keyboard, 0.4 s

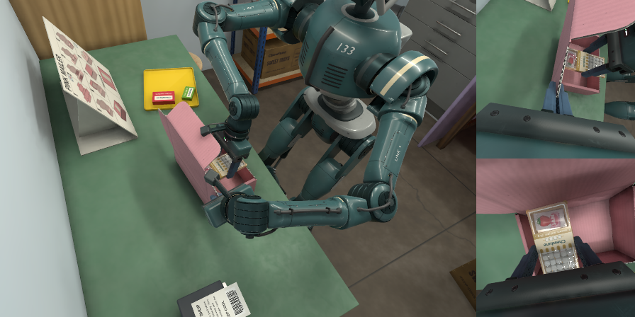R 7 710 527, -21 97 -15, -55 1 83, 68. L -7 657 383, -32 74 59, 84 -7 54, 3. Base. Camera 823, 6 79 61, 100 -7 0

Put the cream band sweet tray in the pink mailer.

R> a1 f18 s1 x4
